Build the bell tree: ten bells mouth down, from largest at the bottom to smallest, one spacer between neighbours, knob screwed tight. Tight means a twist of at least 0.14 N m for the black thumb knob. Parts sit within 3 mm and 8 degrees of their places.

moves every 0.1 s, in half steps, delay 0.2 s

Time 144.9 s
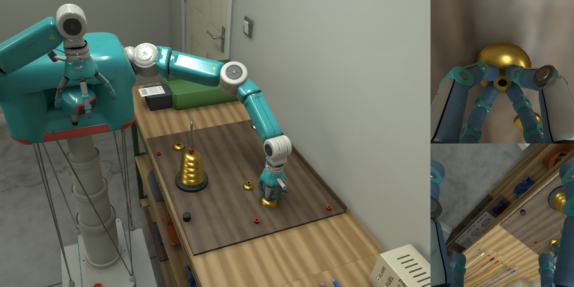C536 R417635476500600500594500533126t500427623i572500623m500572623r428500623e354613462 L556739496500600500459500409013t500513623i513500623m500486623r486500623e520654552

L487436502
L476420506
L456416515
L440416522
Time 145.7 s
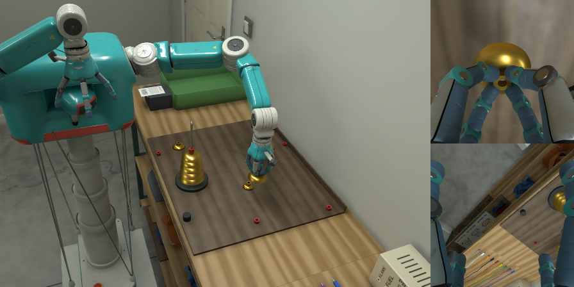C536 R417635476500600500594500533126t500427623i572500623m500572623r428500623e354613462 L541713501500600500459500409012t500513623i513500623m500487623r487500623e522637566

L435412523
L433412525
L433414525
L433414523
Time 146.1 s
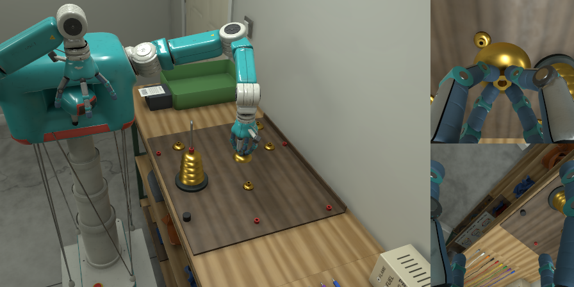C536 R417635476500600500594500533126t500427623i572500623m500572623r428500623e354613462 L527695506500600500459500409012t500513623i513500623m500487623r487500623e520629576

L431416524
L428422525
L423428528
L419434529
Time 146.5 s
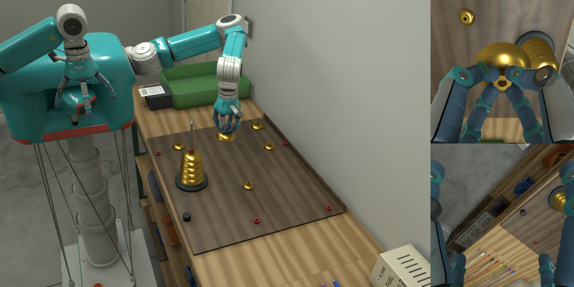C536 R417635476500600500594500533126t500427623i572500623m500572623r428500623e354613462 L512677511500600500459500409012t500513623i513500623m500487623r487500623e518623583

L417456528
L417482528
L433508525
L453528518
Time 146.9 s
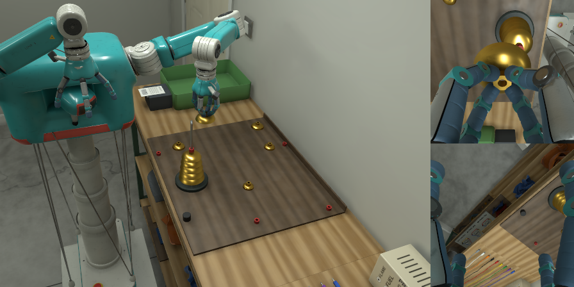C536 R417635476500600500594500533126t500427623i572500623m500572623r428500623e354613462 L495666517500600500459500409012t500513623i513500623m500487623r487500623e516620586

L474532511
L488526507
L497512503
L499502502
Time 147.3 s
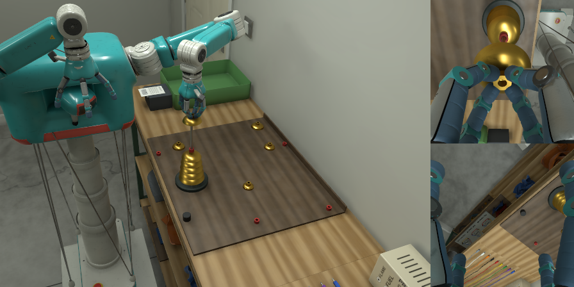C536 R417635476500600500594500533126t500427623i572500623m500572623r428500623e354613462 L486672520500600500459500409012t500513623i513500623m500487623r487500623e516620586

hold
hold
hold
L498500499
L498502499
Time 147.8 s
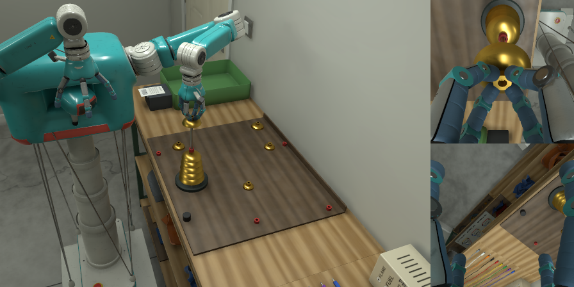C536 R417635476500600500594500533126t500427623i572500623m500572623r428500623e354613462 L486674520500600500459500409012t500513623i513500623m500487623r487500623e516621586

L498504501
L499506502
L499508502
L499506502
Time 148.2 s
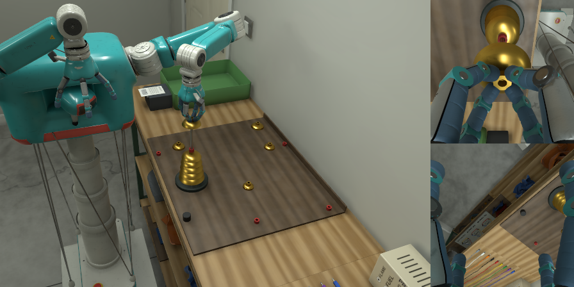C536 R417635476500600500594500533126t500427623i572500623m500572623r428500623e354613462 L486675520500600500459500409012t500513623i513500623m500487623r487500623e516621586

L499502502
hold
hold
L501506502496500513500
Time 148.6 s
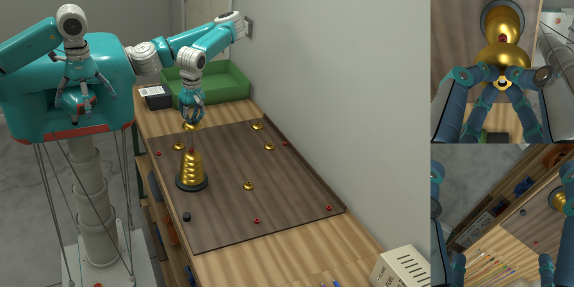C536 R417635476500600500594500533126t500427623i572500623m500572623r428500623e354613462 L486677520500600500459500409012t500513623i513500623m500487623r487500623e516621586

L503516503490500526500
L505522505487500532500
L503526505487500532500
L503532503489500532500
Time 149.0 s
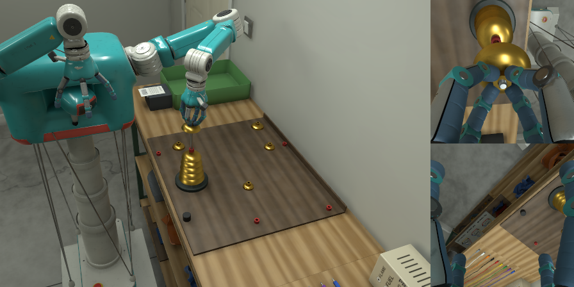C536 R417635476500600500594500533126t500427623i572500623m500572623r428500623e354613462 L486680520487599496459491409012t500513623i513500623m500487623r487500623e515621590

L501540502489500532500i489501494m500511495r513501493
L501550502489500532500t500490494i490501495r514501492
L500556500489500530500i491501496m500509497r514501492
L498560499493500519500i492502497m500508497r515502492
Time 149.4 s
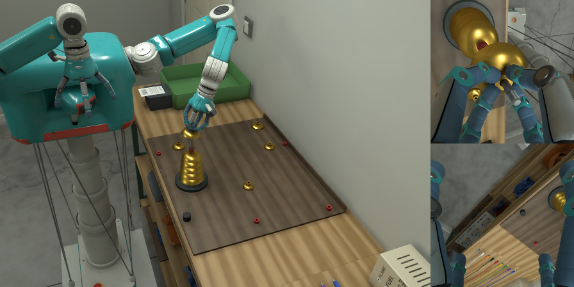C536 R417635476500600500594500533126t500427623i572500623m500572623r428500623e354613461 L486686520465593486464473411012t500514624i511500621m500489621r486500624e512620598

L496556499i491502496m499509496r511500494
L494548500t500494497i491502496m500510495
L496538501i491502496
L496526501i491501496
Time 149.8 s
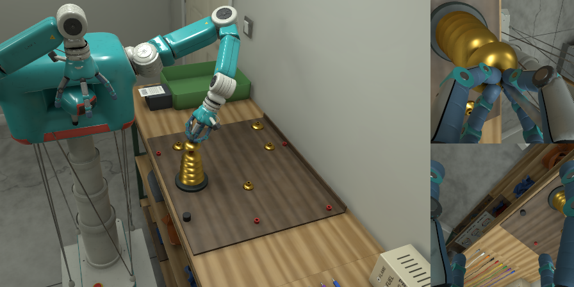C536 R417635476500600500594500533126t500427623i572500623m500572623r428500623e354613461 L487698520455588482467465412008t500510621i511500621m500489622r489500622e513621597

L496516501i491501496
L496508501i492501496
Li492501496r512500494
Li492501496
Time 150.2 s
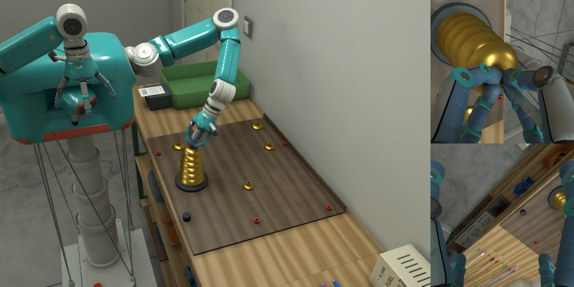C536 R417635476500600500594500533126t500427623i572500623m500572623r428500623e354613462 L487702520455588482467465412008t500510621i510500622m500489622r489500622e514623595

Li492501496
Lt500496498i494501497m500507496r509500495
Lt500499500i498500499m500503499r503500499
L496500501t500501500i501500500m500499500r499500500
Lt500502500i502500500m500498500r498500500
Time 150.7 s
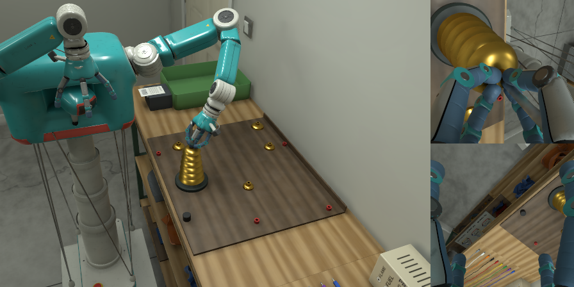C536 R417635476500600500594500533126t500427623i572500623m500572623r428500623e354613462 L487703520455588482467465412008t500510621i510500622m500489622r488500622e514623595

Lt500503500i503500500m500497500r497500500
Lt500504500i504500500m500496500r496500500
L499494502t500510501i511500501m500489501r490500501
L509488505t500510501i511500501
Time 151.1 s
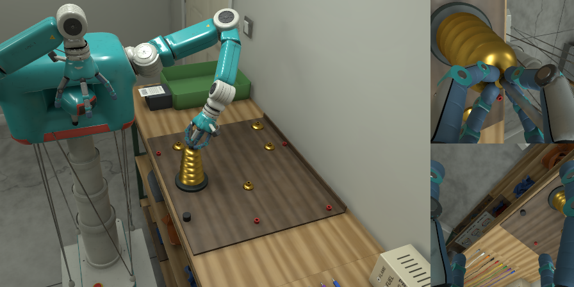C536 R417635476500600500594500533126t500427623i572500623m500572623r428500623e354613462 L486703520455588482467466412014t500513622i513500622m500486622r486500622e514623594

L523482508i508500501r493500501
L541476516502500499500
L558474516503500497500
L572484495503500490500t500501500r499500500
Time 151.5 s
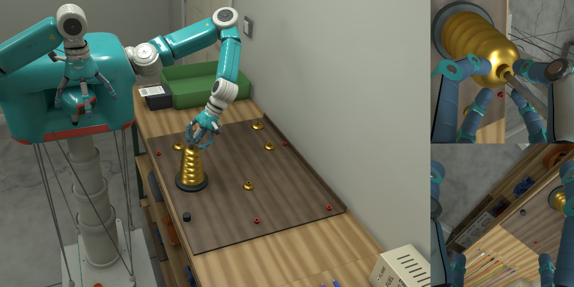C536 R417635476500600500594500533126t500427623i572500623m500572623r428500623e354613462 L490701522455588483467466412033t500523623i524500623m500476623r477500623e513622596

L581502471504500485500
L575520449507502481500
L566532436508500479500
L559536431508500479500
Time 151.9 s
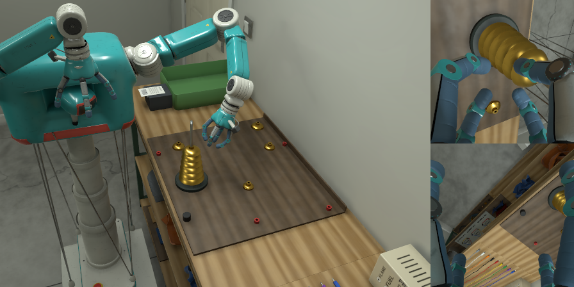C536 R417635476500600500594500533126t500427623i572500623m500572623r428500623e354613462 L506700519462592486465471411035t500524623i524500623m500476623r476500623e514623594

L555536430508500477500
L555536430507500475500
L556536433507500475500e510532420
L556536433508500477500e504530414
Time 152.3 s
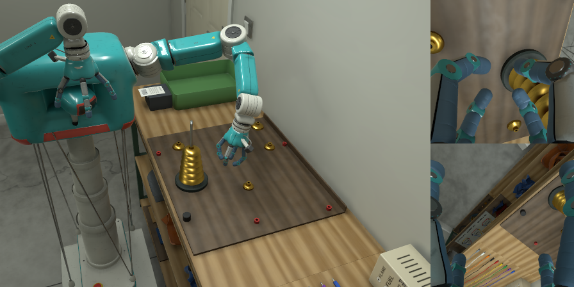C536 R417635476500600500594500533126t500427623i572500623m500572623r428500623e354613461 L519708504477597492460483410035t500524623i524500623m500476623r476500623e520631578

L556538433506500479500
L550544439505500481500
L544548448504500485500
L532548459503500488500
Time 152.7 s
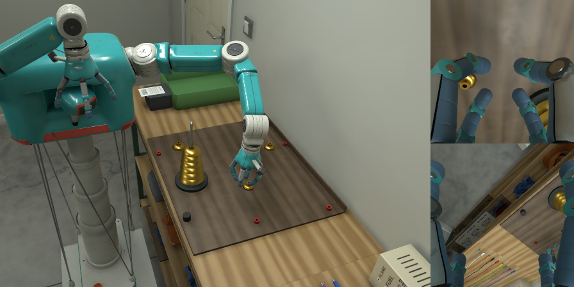C536 R417635476500600500594500533126t500427623i572500623m500572623r428500623e354613462 L532717489493600498459495409035t500524623i524500623m500476623r476500623e522639560

L523544471502500492500
L515534485
L505522495
L502510501
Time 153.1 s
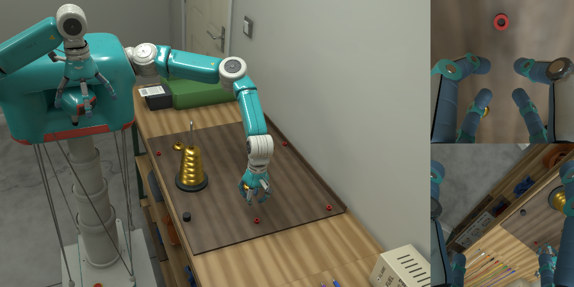C536 R417635476500600500594500533126t500427623i572500623m500572623r428500623e354613462 L539728481499600501459500409035t500524623i524500623m500476623r476500623e519647546

hold
hold
hold
hold
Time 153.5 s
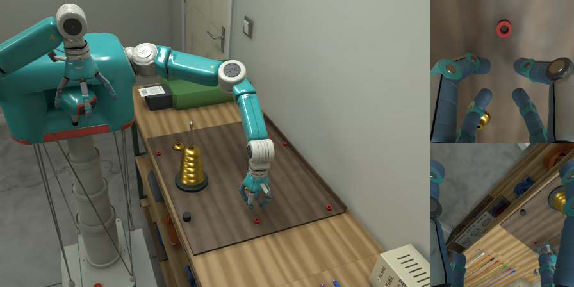C536 R417635476500600500594500533126t500427623i572500623m500572623r428500623e354613462 L539731480500600500458500409035t500524623i524500623m500476623r476500623e519650544

hold
L498494499
hold
hold
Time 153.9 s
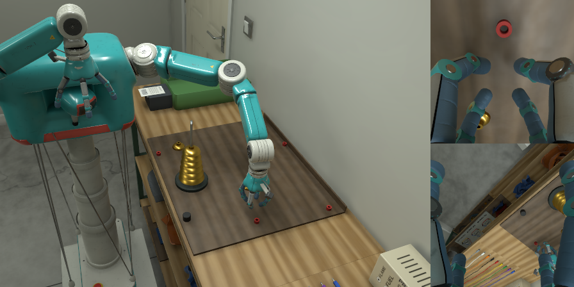C536 R417635476500600500594500533126t500427623i572500623m500572623r428500623e354613462 L539731480500600500459500409035t500524623i524500623m500476623r476500623e519650544

hold
B504500500
B515500500
B524500499
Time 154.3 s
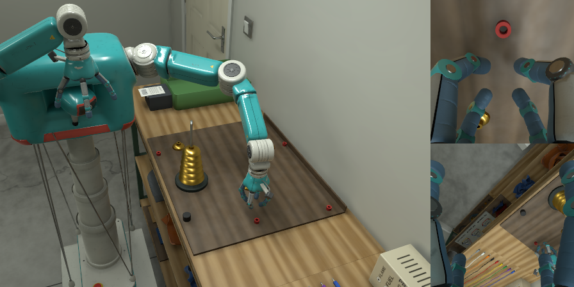C536 R417635476500600500594500533126t500427623i572500623m500572623r428500623e354613462 L539730480500600500459500409035t500524623i524500623m500476623r476500623e519650544

B525500499
B516500499
hold
hold
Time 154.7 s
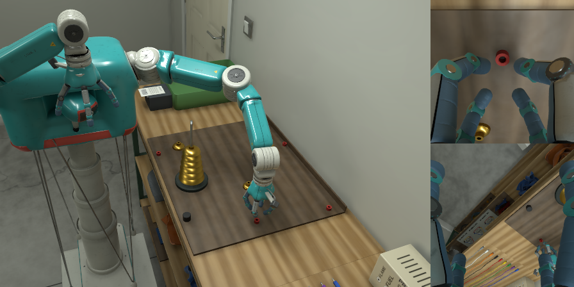C536 R420635466500600501594500533126t500427623i572500623m500572623r428500623e356613454 L543731470500600501458501409035t500524623i524500623m500476623r476500623e522650536

hold
hold
hold
hold
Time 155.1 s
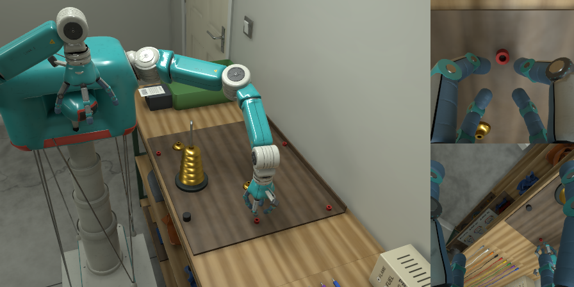C536 R420635467500600500594500533126t500427623i572500623m500572623r428500623e357613452 L542730471500600500458500409035t500524623i524500623m500476623r476500623e522650535

hold
hold
hold
L498516499
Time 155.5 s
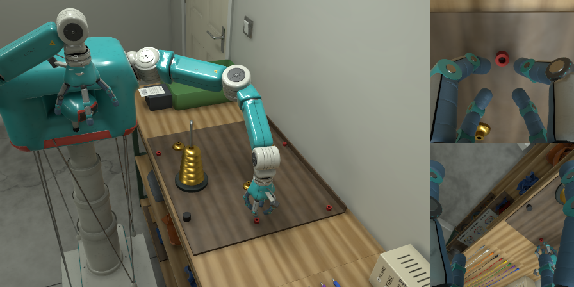C536 R420635467500600500594500533126t500427623i572500623m500572623r428500623e357613452 L542730471500600500458500409035t500524623i524500623m500476623r476500623e522650535

L497532503
L498542506
L501540504
L499530502
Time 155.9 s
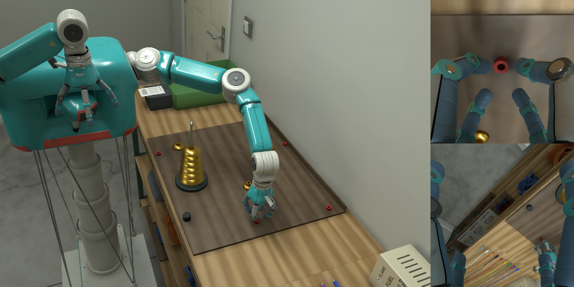C536 R420635467500600500594500533126t500427623i572500623m500572623r428500623e357613452 L542735471500600500458500409035t500524623i524500623m500476623r476500623e522652534

L500518500
L499506502
hold
hold
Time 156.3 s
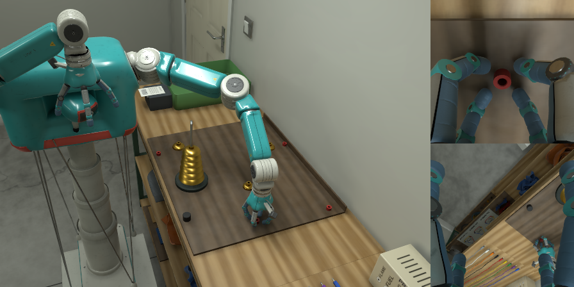C536 R420635467500600500594500533126t500427623i572500623m500572623r428500623e357613452 L543742471500600500458500409035t500524623i524500623m500476623r476500623e521656532

hold
L499498502t500496500i495500500m500505500r505500500
hold
L499498502t500496501i495500500m500505500r505500500
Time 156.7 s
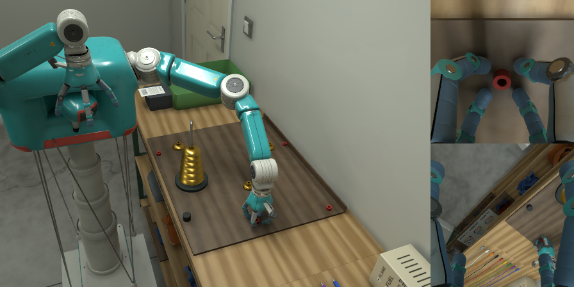C536 R420635467500600500594500533126t500427623i572500623m500572623r428500623e357613452 L542742471500600500458500409035t500524623i524500623m500476623r476500623e521656532

Lt500496501i495500500m500505500r505500500
L499498502t500496500i495500500m500505500r505500500
Lt500494500i495500500m500505500r506500500
L499498502t500494500i495500500m500505500r506500500
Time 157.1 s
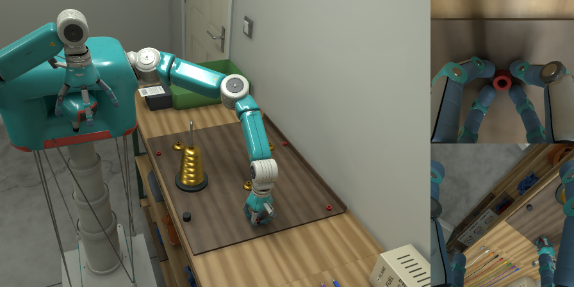C536 R420635467500600500594500533126t500427623i572500623m500572623r428500623e357613452 L542742471500600500458500409024t500519624i518500623m500482623r482500623e521657532

L499498502t500495500i495500500m500505500r506500500
Lt500499499i499500499m500502499r502500499
Lt500496497i493500496m500506496r507500496
L499498502t500492496i488500494m500511494r511500494
